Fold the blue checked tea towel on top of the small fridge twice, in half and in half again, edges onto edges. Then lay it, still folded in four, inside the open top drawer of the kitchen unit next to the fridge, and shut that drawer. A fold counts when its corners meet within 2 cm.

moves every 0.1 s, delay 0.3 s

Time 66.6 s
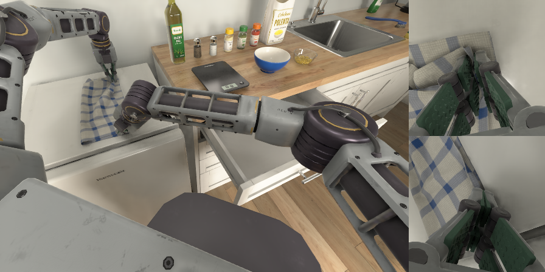C550 R430610353444577532567564462000e556560300 L391610435484599504586511550007e404531333

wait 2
R501499498
R502499496
R503499495
R503499494
R503499493
R503499494
R503499494
R503499494
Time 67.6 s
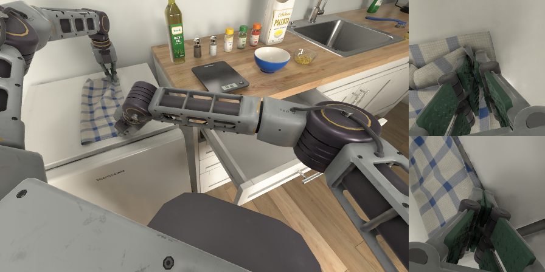C550 R430610352444577532566564462000e558560300 L391610435485599504586511550007e404532333

R502499496
hold
hold
L500498498500500501513
L501497498
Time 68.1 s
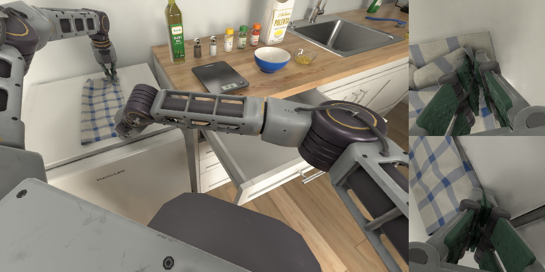C550 R432610350444577532566564462000e560559300 L391610435485599504586511550007e404532333

L502497499501500500500
L502498499502501499500
L505498500505501497500
L508497501508501495500
L508490500508501496500
L504483499505501497500
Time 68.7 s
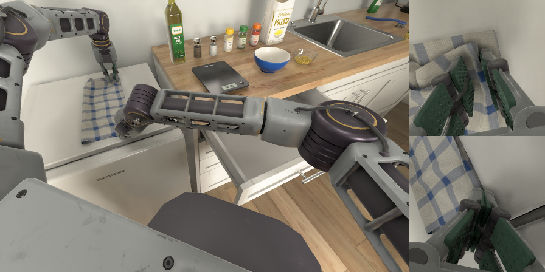C550 R432610350444577532567564462000e560559300 L391609436485599505586511549020e403531333

R501499498 L495480496
L486481492500500499500
L478484488499500499500
L474487486498500499500
L476491486
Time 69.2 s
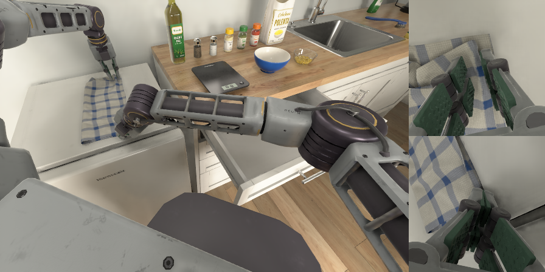C550 R432610350444577532567564462000e560559300 L394605436491598515588500548021e396526327

L482492489499500500500
L491495493
hold
L500498498
hold
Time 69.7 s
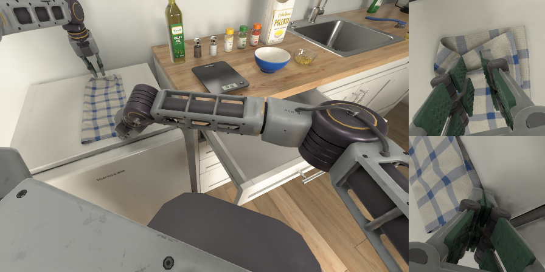C550 R432610350444577532567564462000e560559300 L381599431493599513588500548021e389526322

L500498499500500500520
L495499503501501501500
L490501508503502501500
L487501511503503501500
L486501511503503502500
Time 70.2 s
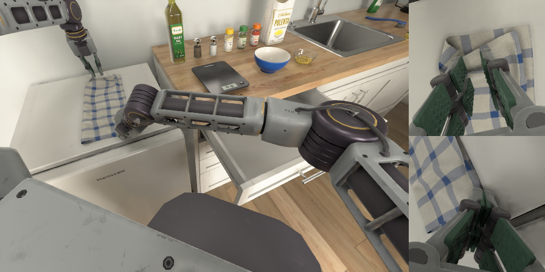C550 R432610350444577532567564462000e560559300 L380599430493599513588500548025e389526322

L488501510504503502500
L490501507504502501500
L494500503502501501500
hold
hold
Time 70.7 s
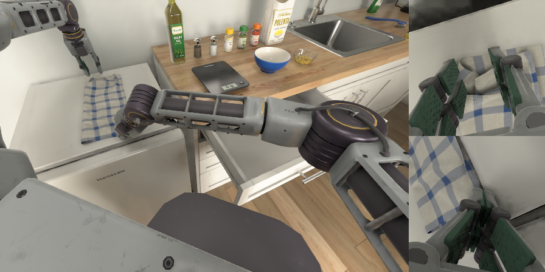C550 R432610349444577532567564462000e560559300 L373600436491598517590500544041e392530326

hold
L504501498501507500500
L508504499501513500500
L507506498502514501500
L506506498502513501500
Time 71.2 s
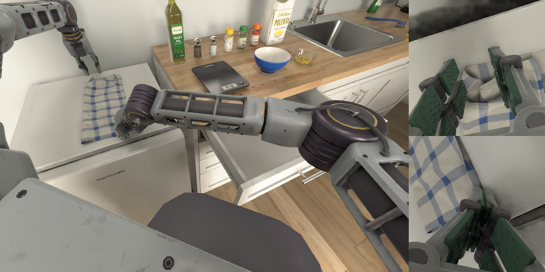C550 R432610349444577532567564462000e560559300 L371601438491598520590500543041e393531327

L504506498501508500500
L503506498
L502506498
L501506497500500500500
L500504497
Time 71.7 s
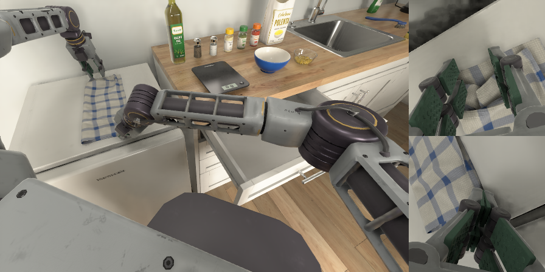C550 R432610350444577532567564462000e560559300 L374605439495597524598500522041e390532325

L501502498
hold
L501498498
hold
hold
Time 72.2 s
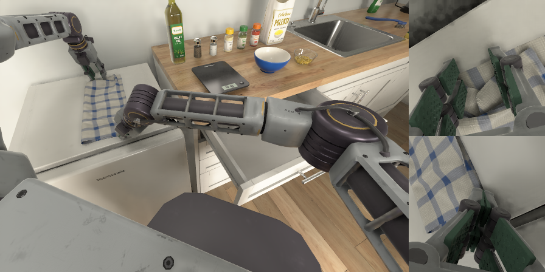C550 R432610349444577532567564462000e560559300 L374609439495597524598500521041e390534326

hold
L501499498
L501500498
L501501498
hold
hold
L500501498500500500516
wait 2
L500501498
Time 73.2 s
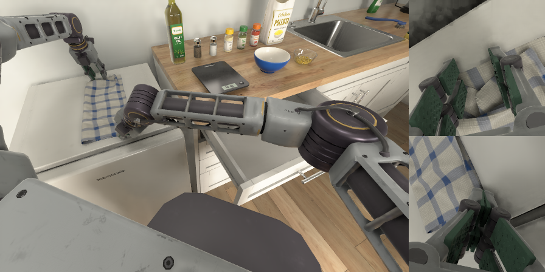C550 R432610350444577532567564462000e560560300 L374609439495597524598500521041e390534326

hold
hold
L500501498500500500513
hold
hold
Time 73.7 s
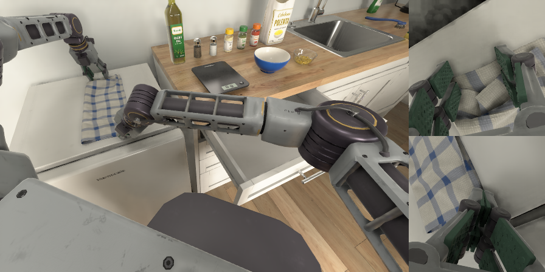C550 R432610350444577532567564462000e560560300 L374610439495597523598500521057e391535326

L500500498
hold
hold
R500500499
hold
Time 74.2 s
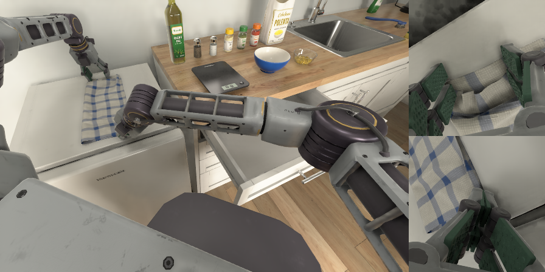C550 R432610350444577532567564462000e560560300 L374610439495597523598500521070e391535327

hold
L500500499
L498500501
L498500502
L498499503
L498499503
L498499503
L498498502
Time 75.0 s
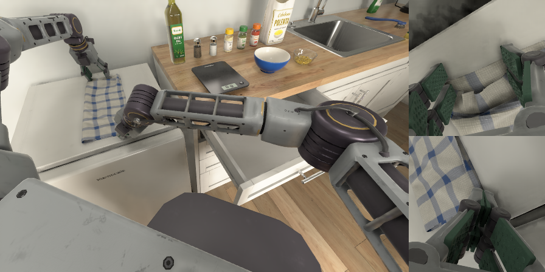C550 R432610350444576532566564462000e560560300 L373610440495597523598500521070e392536328

hold
hold
hold
R501491499500500499500 L501488497
R503481498 L502478495
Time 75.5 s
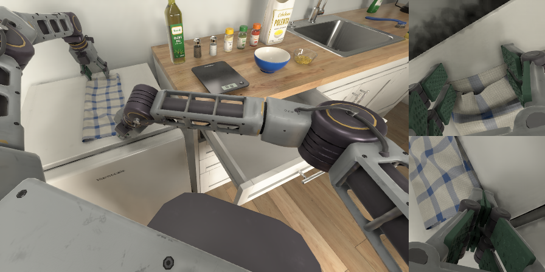C550 R432610350444576532566564462000e560560300 L372610442495597523598500521070e399535332

R511474496500500498500 L509475489500498500500
R521473494500499497500 L515478482499496500500e487482487
R530472493499499497500 L521479477498495499500e482485483
R536469494499500497500 L523479474498494499500e484484484
R540469493500500497500 L523479474497494500500
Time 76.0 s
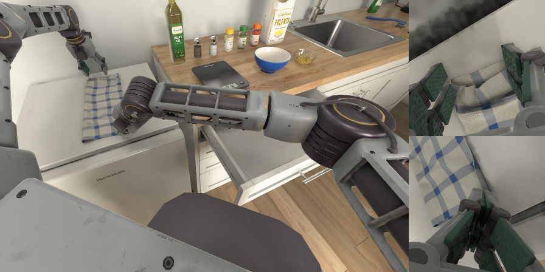C550 R434604349446578532568563462000e562556300 L374604440495597523597500523070e397529328

R542469491500499496500 L523479474497494499500
R541470490499499496500 L521482478497494499500
R541471490499499496500 L517485481498495499500
R542473492499499496500 L510491488498497500500
R545475494499499496500 L504495494
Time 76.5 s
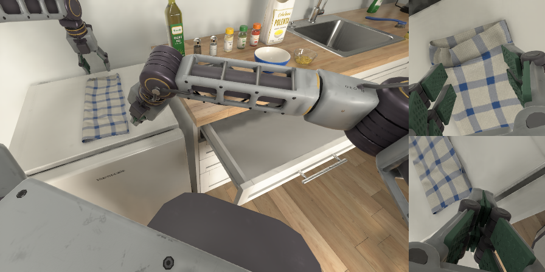C550 R453588345450581531572559463000e579547299 L385593428494598519594500533070e388517317

R547480496499499496500
R550484496499500496500
R551485496499500496500
R551485496499499496500
R550486496499499495500 L500498498
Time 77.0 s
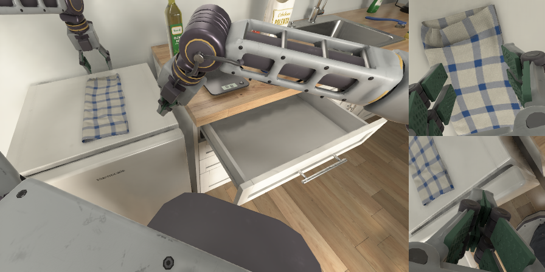C550 R477575342455584530576554463000e597541293 L390590423493598516593500538070e387513314

R550486495499499496500
R549486494499500496500
R550486495499500496500
R547486496499499496500
R544488496499499496500
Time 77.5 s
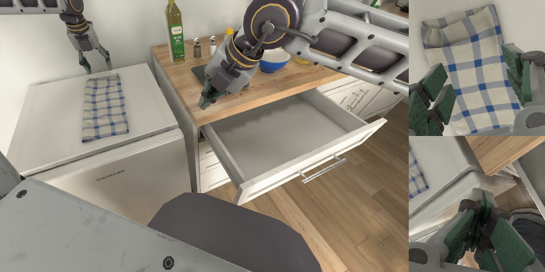C550 R504568340461587528580548464000e616539281 L390590423493598516593500537070e386513314

R537489497500500497500
R528492498500500498500
R516495498499500498500
R507497499
hold
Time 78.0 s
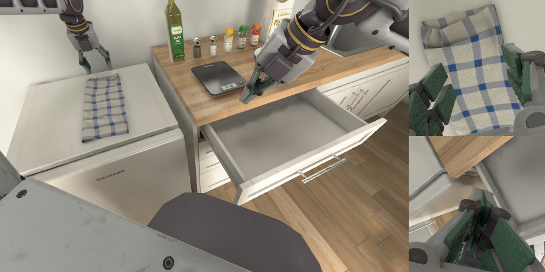C550 R528561338466590528583542464000e628539269 L390590423493598516593500537070e386514314

hold
L504498488500507500460
L508499478499515500460
L509500474498518501460
L510500474498517501473e489499487
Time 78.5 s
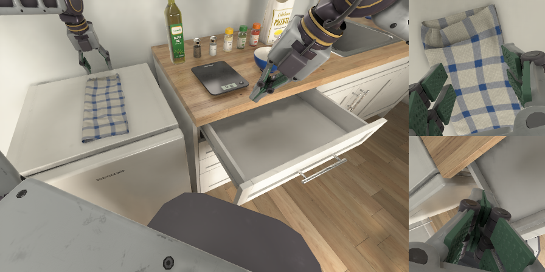C550 R532560338468591527584541463000e630539267 L390590423493598516593500537070e386514314

L510501474498517501500
L509501474497518501500
L508501474497518501500
L508501474498518501500
L509500474498518501500
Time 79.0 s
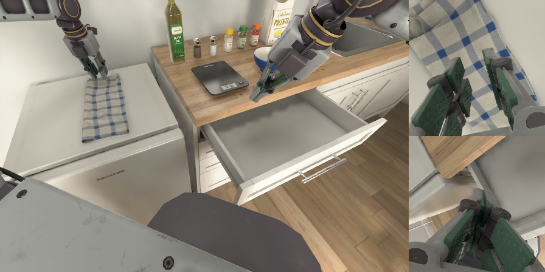C550 R532560338468591527584541463000e630539268 L394591412496599515599502511027e377514304

L509500473497518501500
L509500474497517501500
L509500474498517501500e493503489
L508500474498518501500e494501489
L509499474497518501500e495501490
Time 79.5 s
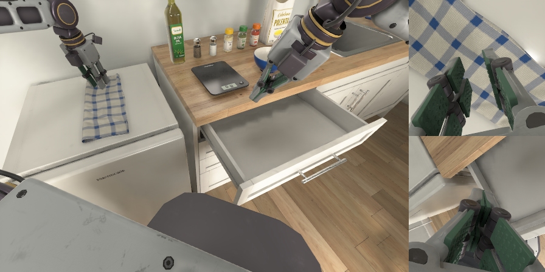C550 R532560338468591527584541463000e630539268 L399592397499599512596504472027e369518295

L509500474497518501500e496500490
L508500474498517501500e497498490
L508500473498517501500e497496489
L508500473497518501500e498496490
L508501474497518501500
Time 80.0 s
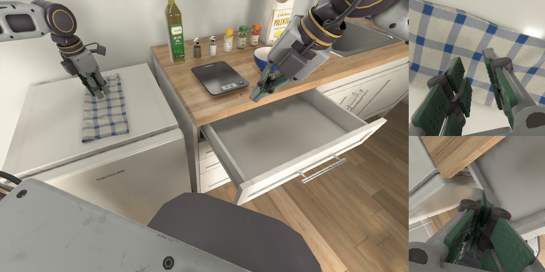C550 R532560338468591527584541463000e629539268 L404593384501600508581504441027e365518287

L509501474497518501500
L509501474498518501500
L509502474498517501500
L509503475498517501500
L508505476498517501500
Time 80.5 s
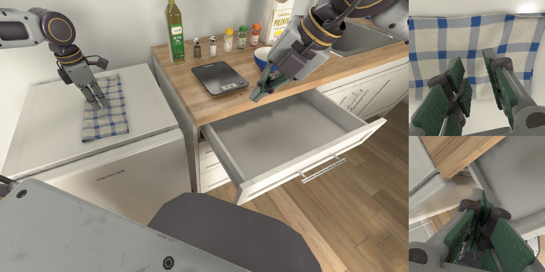C550 R532560338468591527584541463000e629539268 L408595370501600503556502417027e364515279

L509510474498511500500
L511515472
L509515475
L506512481
L503505490
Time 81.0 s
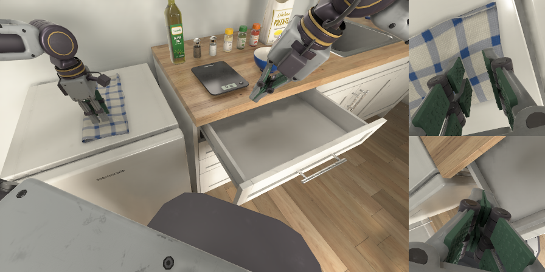C550 R532560338468591527584541463000e629539268 L412598358500600501530501405027e363512273

L501500496
hold
hold
hold
hold
